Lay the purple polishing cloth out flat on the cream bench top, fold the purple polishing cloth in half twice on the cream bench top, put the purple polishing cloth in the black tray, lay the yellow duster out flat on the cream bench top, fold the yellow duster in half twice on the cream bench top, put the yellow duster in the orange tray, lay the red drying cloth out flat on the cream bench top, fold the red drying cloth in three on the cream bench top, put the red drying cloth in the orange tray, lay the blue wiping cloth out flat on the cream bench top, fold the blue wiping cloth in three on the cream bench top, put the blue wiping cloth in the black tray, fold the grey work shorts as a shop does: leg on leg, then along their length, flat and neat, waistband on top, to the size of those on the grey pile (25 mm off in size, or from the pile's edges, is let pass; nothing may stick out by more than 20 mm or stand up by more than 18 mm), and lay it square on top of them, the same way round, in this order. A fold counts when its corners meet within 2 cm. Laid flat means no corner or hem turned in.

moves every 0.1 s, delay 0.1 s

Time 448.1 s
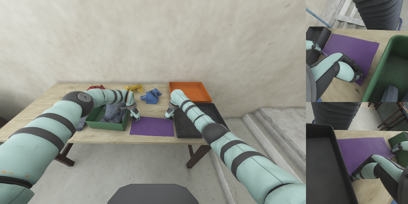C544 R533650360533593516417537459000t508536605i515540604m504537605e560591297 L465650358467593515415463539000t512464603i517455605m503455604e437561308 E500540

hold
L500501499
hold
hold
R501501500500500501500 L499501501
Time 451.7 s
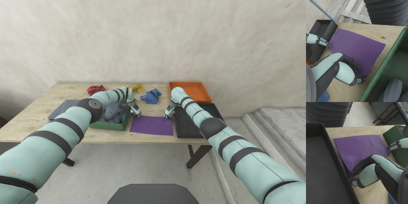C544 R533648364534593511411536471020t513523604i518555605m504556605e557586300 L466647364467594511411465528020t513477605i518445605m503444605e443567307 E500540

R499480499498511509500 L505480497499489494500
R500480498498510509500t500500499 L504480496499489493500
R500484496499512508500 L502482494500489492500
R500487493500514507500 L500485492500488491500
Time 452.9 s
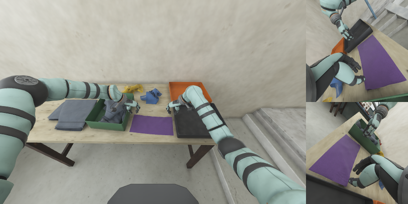C544 R532629357507600500406507532020t513523604i518555605m504556605e576602286 L468627357501600503404502473020t513477605i518445605m503444605e410543302 E500540

R501492492500511504500 L499491492501490492500
R501495495500508503500 L498494494501493495500
R501498497 L499497496500496497500
R500500498500501501500 L500500498500499499500
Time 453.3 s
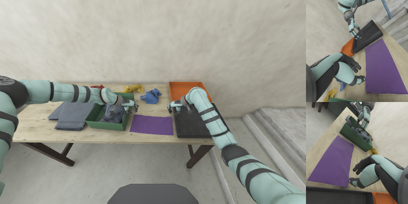C544 R532625354501600500412501548020t513523604i518555605m504556605e579606282 L468622354512599506410514458020t513477605i518445605m503444605e403541298 E500540

hold
hold
hold
hold
R495503499500498500500t500494500i500506500m500506500 L499502493501498498500t500505500i500495500m500495500
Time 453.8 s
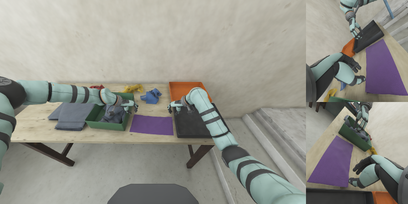C544 R532625354500600500413500549020t513523604i518555605m504556605e579606281 L468622353513599506411514458020t513477605i518445605m503444605e402541297 E500540

R489507498500496500500t500488500i500512500m500511500 L498503486503495496500t500510500i500489500m500490500
R483510497500493499500t500484500i500516500m500516500 L496505478505493494500t500511500i500489500m500489500
R479511496500491499500t500482500i500517500m500517500 L494507472506491492500
R476512496501491500500t500482500i500517500m500518500 L493507470506490491500
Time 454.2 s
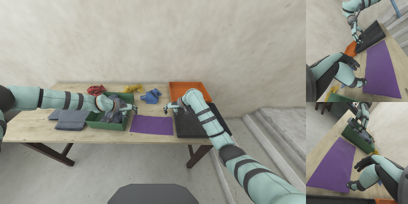C544 R526629353501600499409501542047t513510604i518569606m504569605e577606282 L467623346519597513416523451039t513486605i518434606m503434605e396542294 E500540

R476512497501491500500t500482499i500516499m500517500 L493506469506490491500
R476512497500491500500i500511498 L494507469505490492500
R477512497500491500500 L495508469506490492500
R478511497500491501500m500502500 L496509468506490491500e479529471
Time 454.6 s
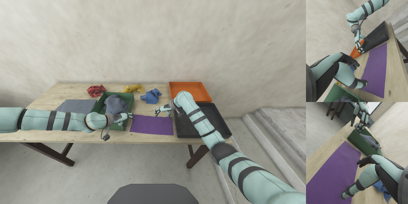C544 R516634352501600500404501529081t513490604i518588605m503588606e570606284 L464626334528593525428538441043t513489605i518433606m503432605e384550283 E500540

R479511496500491500500 L496510469506491491500
R483512497501493500500e493495506 L500513471508492492500
R486514499501495500500e498493507 L503516472509492493500
R488515500500496500500e498492507 L503517472508492493500e497533481
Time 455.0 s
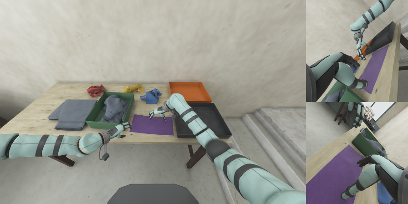C544 R507639351501600500401501517081t513490603i518589604m503589606e565605287 L464630321534585540442552437044t513489605i518433606m503432605e377564271 E500540

R488514500500496501500e496492507 L503518472508492493500
R488514500500496501500e494493507 L503518472509492493500
R487513500500496500500 L503517472508493494500
R489511499500497500500 L503513477506494495500
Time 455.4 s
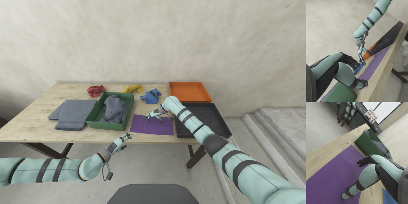C544 R501645352501600500401501510081t513490603i518589604m503589606e563601290 L465637310537576554456565438044t513489605i518433606m503432605e376579262 E500540

R493508499501498500500 L503510484505496496500
R497505499 L502506492503498498500
L501502497
hold
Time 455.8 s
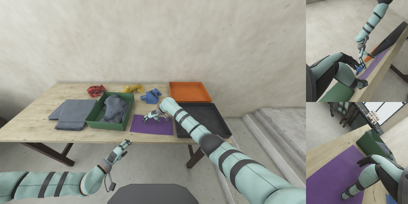C544 R498648352501600501400501508081t513490603i518589604m503589606e559600291 L465640304537570561463571440044t513489605i518433606m503432605e378588255 E500540

hold
hold
hold
L501502500
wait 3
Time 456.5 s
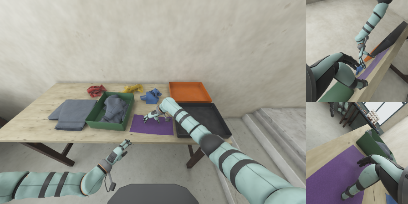C544 R498648352501600501400501508081t513490603i518589604m503589606e559601291 L465640304537570560463571440044t513489605i518433606m503432605e378588255 E500540

R501506500
R501511500
R501510499500499500500
R501507499
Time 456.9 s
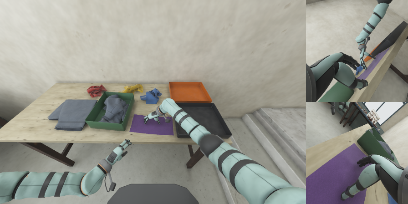C544 R499651352501600500400501508081t513490603i518589604m503589606e558601290 L465640304537570560463571440044t513489605i518433606m503432605e378588255 E500540

R500504499500500500500
hold
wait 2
R501501499
R501503499
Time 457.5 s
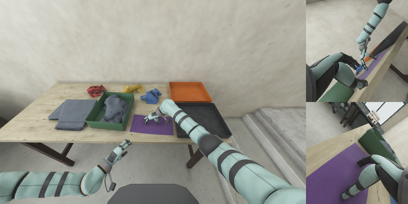C544 R498652352501600500400501507081t513490603i518589604m503589606e557601290 L465640304537570560463571440044t513489605i518433606m503432605e378588255 E500540

R501504500
R501503500
R500504499 L500501500
hold
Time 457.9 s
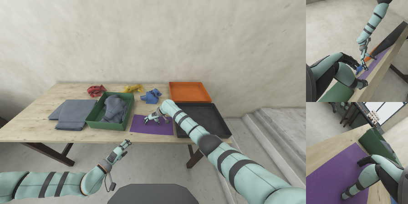C544 R499653352501600500400501507081t513490603i518589604m504590605e557601291 L465640305537570560463571440044t513489605i518433606m503432605e378588256 E500540

hold
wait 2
R501503499
R501504499500500500500m500501500
R501504499500500501500
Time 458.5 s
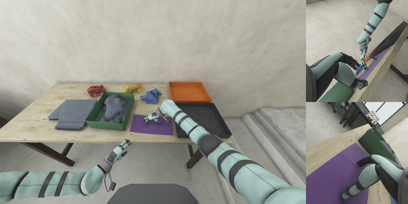C544 R498653352500600500400500507081t513490603i518589604m504589605e557601290 L465640305537570560463571440044t513489605i518433606m503432605e378588256 E500540

hold
hold
hold
R500503500500500500500
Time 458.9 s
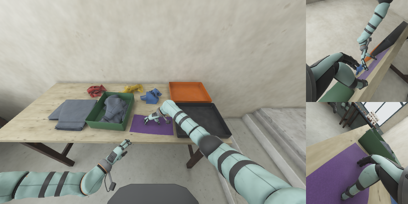C544 R499653352499600501400499507081t512489603i518589604m503590605e558601290 L465640305537570560463571440044t513489605i518433606m503432605e378588256 E500540

hold
hold
hold
hold
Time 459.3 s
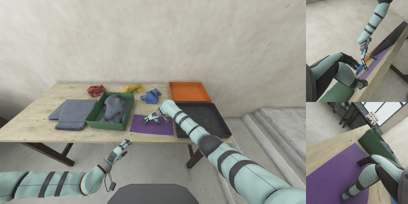C544 R498653352499600500400499507081t513489603i518589604m504590605e557601290 L465640305537570560463571440044t513489605i518433606m503432605e378588256 E500540

R500504499500503500500
R500504498500506500500t500501500
R499504498500508499500
R499504498500510499500m499500500
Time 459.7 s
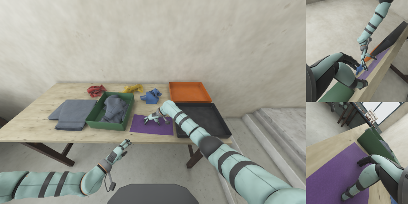C544 R498653352499600501401498512081t512489603i518589604m504590605e558602289 L465640305537570560463571440044t513489605i518433606m503432605e378588256 E500540

R499504498500510500500t502501500
R498504498500511500500m498499501
R498504498499511500500m499498501
R499504499500511500500m499498501
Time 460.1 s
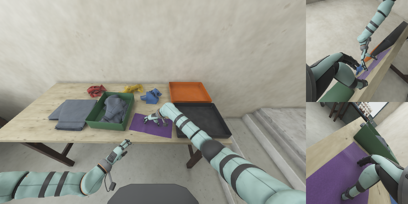C544 R497653351499600501404499527081t513490603i518589604m504591605e560605286 L465640305537570560463571440044t513489605i518433606m503432605e378588256 E500540

R500505499500511499500
R501505498500511499500t501501500
R501505498500511500500t501502500
R501504499499511500500m499497501
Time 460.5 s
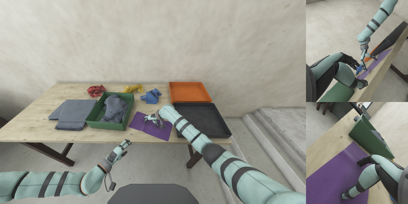C544 R497653351499600501409499542081t513490603i518589604m504591605e561608284 L465640305537570560463571440044t513489605i518433606m503432605e378588256 E500540

R501505499499511499500t502503501
R501505499500511499500t502503501
R502505498500511499500t502503501
R501505498500511499500t502503501m499496501
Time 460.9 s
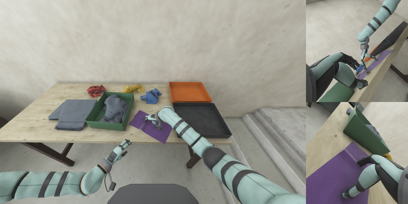C544 R497653351499600501417499556081t513492603i518589604m504591605e562610281 L465640305537570560463571440044t513489605i518433606m503432605e378588256 E500540

R501505498500511500500t502502500
R501505498499510500500t502501500
R501505499499508500500
R501505499500506499500t501500500
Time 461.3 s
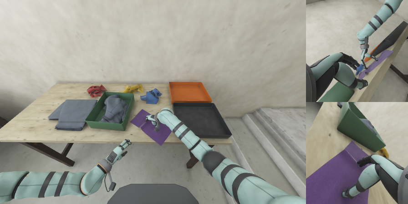C544 R497653350499600501427499568081t514494603i518589604m503590605e561612278 L465640305537570560463571440044t513489605i518433606m503432605e378588256 E500540

R501505499500504499500
hold
hold
hold
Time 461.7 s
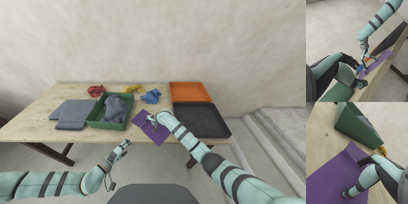C544 R497653350499600502431498572081t514493603i518589604m504590605e560613277 L465640305537570560463571440044t513489605i518433606m503432605e378588256 E500540

hold
hold
hold
hold
Rt500501500m499496500
hold
hold
Rm499497501
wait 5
Rm500498501
hold
hold
hold
Rm500498501
hold
hold
hold
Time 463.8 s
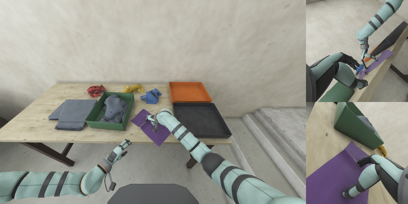C544 R497653350499600502431498572081t513494603i518589604m503589605e560613277 L465640305537570560463571440044t513489605i518433606m503432605e378588256 E500540

R501504500499502500500m500498501
R501504501499504500500
R501504502499507499500
R501504502499509499500
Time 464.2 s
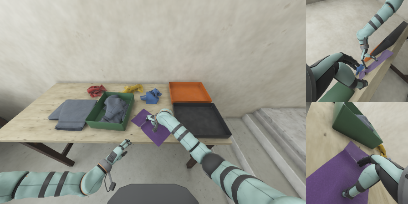C544 R497653350499600501434498575081t513494603i518589604m504589605e560614277 L465640305537570560463571440044t513489605i518433606m503432605e378588256 E500540

R501504502500510500500t500499501
R502504502500511500500t500497501m499499501
R501504502499510499500t500496500
R501505501499510499500
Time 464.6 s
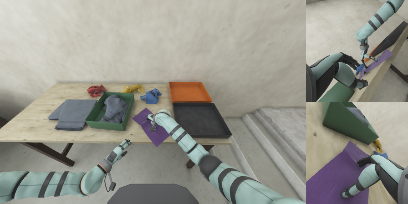C544 R497653351499600501446498584081t513492604i518589604m504589606e557615275 L465640305537570560463571440044t513489605i518433606m503432605e378588256 E500540

R502505502500511499500t500497499m499500500
R502504502500511499500t500499499m498499500
R501504502499510500500m498499500
R500504502499510500500
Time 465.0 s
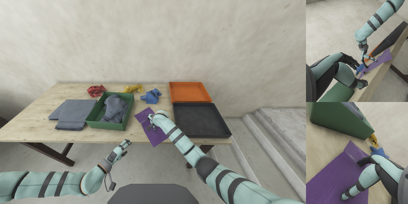C544 R497653352500600502459499591081t513489603i518589604m504589605e554615274 L465640305537570560463571440044t513489605i518433606m503432605e378588256 E500540

R501504502500511499500
R502504502500511499500t500500501
R501504502499510500500
R501504502499510500500
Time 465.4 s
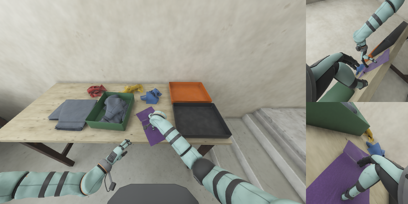C544 R497653354500600502474498596081t512489603i518589604m503589605e550616273 L465640305537570560463571440044t513489605i518433606m503432605e378588256 E500540

R501504502499511499500m499500500
R502505502499511499500
R502504502500510500500t501501500
R502504502500510500500
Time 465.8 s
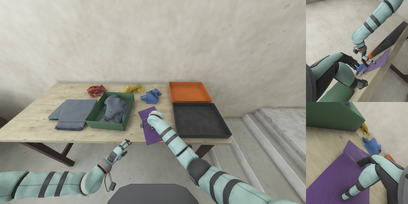C544 R497653355501600501489499599081t512489603i518589604m503590605e546615272 L465640305537570560463571440044t513489605i518433606m503432605e378588256 E500540

R501504501499509500500
R501504500499508500500
R501504496t502501500
R501504492
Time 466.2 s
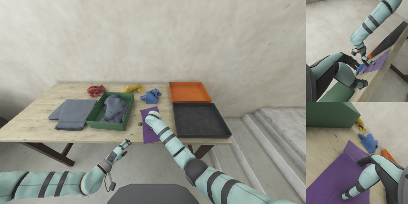C544 R497653355501600501501499600081t512490603i518589604m503591605e542614272 L465640305537570560463571440044t513489605i518433606m503432605e378588256 E500540

R501504490m500497501
R501504490500499500500t501501500
R501504490t500501500
R501504490499499500500t500502500m501496501
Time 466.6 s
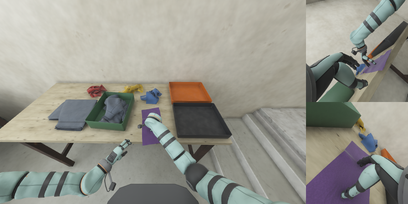C544 R497653351501600502500498600081t514491603i518589604m503591605e542616268 L465640305537570560463571440044t513489605i518433606m503432605e378588256 E500540

R500504491
R500505493500499500500t500502500
R501505496t500502500m501496501
Rm501496501
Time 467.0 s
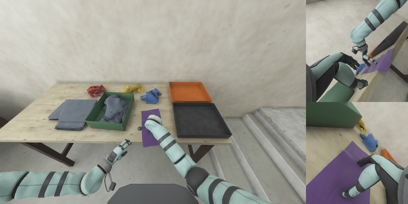C544 R497653348501600502499498600081t514494603i518589604m503590605e543618266 L465640305537570560463571440044t513489605i518433606m503432605e378588256 E500540

hold
Rt499500500m500496501
hold
Rm500495501
hold
hold
hold
hold
Rt498500500
hold
Rm500495501
hold
hold
hold
hold
Rm500495501
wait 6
Rm500495502
R501505499499501500500
R501504498499504500500
R500505498499506500500
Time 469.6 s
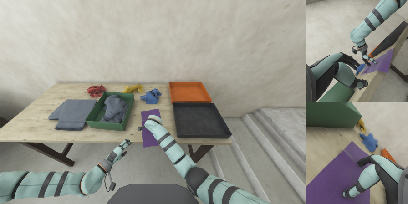C544 R497653348501600502500498600081t512494603i518589604m504590606e542618266 L465640305537570560463571440044t513489605i518433606m503432605e378588256 E500540

R500505498499508500500t500497501
R500504497499508500500t501496501m499494501e495498501
Rt501496499
Rm499495500
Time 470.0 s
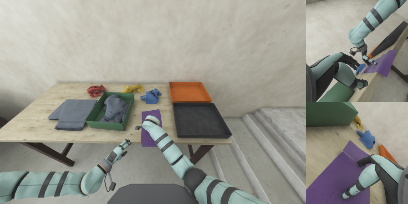C544 R497653347501600502510498599081t512491603i518589604m504589606e540618265 L465640305537570560463571440044t513489605i518433606m503432605e378588256 E500540

Rt501498499
hold
Rt500500501
Rt500504502i500497501m500496501
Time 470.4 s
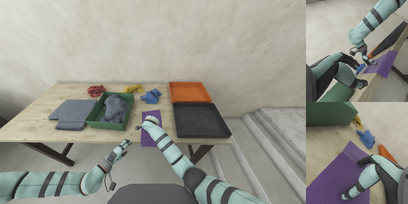C544 R497653347501600502510498599081t513489602i518589604m503588605e540618265 L465640305537570560463571440044t513489605i518433606m503432605e378588256 E500540

R502502499499501500500t500514502i500489501m500492500 Lt500503500i500498500m500498500
R502499499t500517501i500484501m500488500e502499503
R501495500499501500500i500487500m500488500 Lt500502500i500498500
R502491500499501501500t500509500i500495500m500489500e501498505
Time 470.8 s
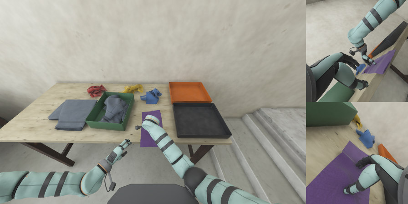C544 R497652347501600501511499599062t513503605i518576605m503579605e540617265 L465640305537570560463571440047t513491605i518431606m503431605e378588256 E500540

R502489498i500496500m500495500
R504489495501499500500i500499500m500500499e507503500 L501502498
R508490488506497500500t500506500i500496500m500501500e523509494 L503503498501499500500
R512491480511493501500t500500499i500499500m500499500e540513489 L504504498
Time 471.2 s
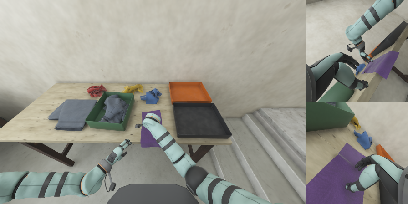C544 R498647346501600502511498599051t513509605i518571605m503573605e542617266 L466641304537570561463571440048t513491605i518431606m503430605e378588255 E500540

R514491474513491501500t500503500i500497500m500497500e550512487 L505504498501499499500
R515492472513490501500t500498500i499500500 L505503498502499499500
R514493473513490501500i500501500 L504504497502499499500
R513494472514490501500i500501500 L504505497
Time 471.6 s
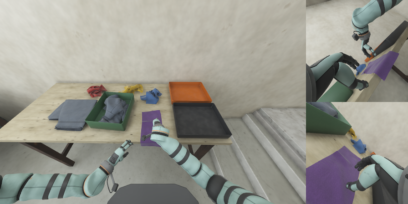C544 R504642336498598522498478598047t513510605i517569605m503570605e561623260 L467642304537568563465573441048t513491605i518430606m503430605e379591255 E500540

R514495472514490501500e544500479 L505506498501499499500
R514496473513490501500 L505505498502499499500
R514496473513490501500 L505505497502499500500
R513495473514490502500 L504505497501499500500
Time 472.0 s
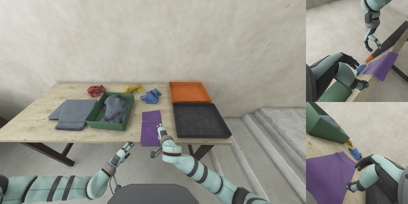C544 R510639325492591541484458589048t513509605i518570605m503570605e579623250 L469643303537566565467575443048t513491605i518430606m503430605e381594254 E500540

R512502474514491503500e538489480 L506505498501499499500
R511512477513491504500 L509506498502499499500
R510517478512491505500 L511507498502498499500e510512502
R509518477512491505500 L512507498502498499500
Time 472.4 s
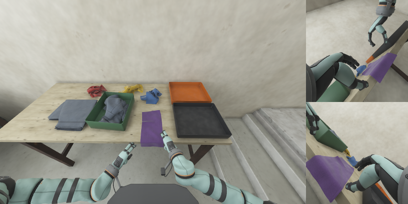C544 R515640315481580557475440576048t513509605i518570605m503570605e595619241 L472645303537564567468576444048t513491605i518430606m503430605e384598254 E500540

R509518478513491505500 L512507497502499499500
R509518479512491505500 L511506497502499499500
R508516481510493504500 L509506498
R506513486508495503500 L507506499
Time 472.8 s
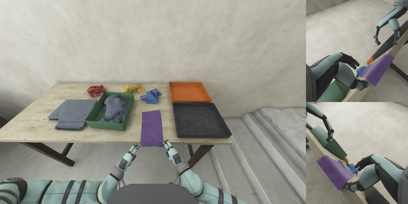C544 R519647305467566568471425559048t513509605i518570605m503570605e603615229 L478647302536562570471579445048t513491605i518430606m503430605e389604254 E500540

R502508492505496502500 L504504499500499500500
R500504497
hold
hold
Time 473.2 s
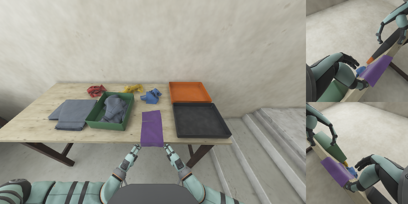C544 R519648303463562569470422555048t513509605i518570605m503570605e604615228 L479648302536562570471579445048t513491605i518430606m503430605e390606253 E500540

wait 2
R500503500 L500503500
hold
R500503500
L499502500
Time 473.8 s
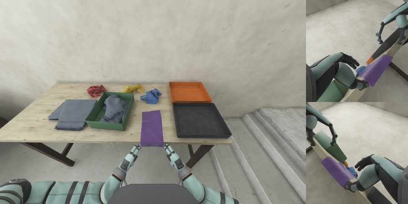C544 R519648303463562569470422555048t513509605i518570605m503570605e604615229 L479648302536562570471579445048t513491605i518430606m503430605e390606253 E500540

hold
L500502500t500501500i500499500m500499500
L501499503498499501500t500507500i500493500m500493500
L501496508495498502500t500512500i500488500m500488500
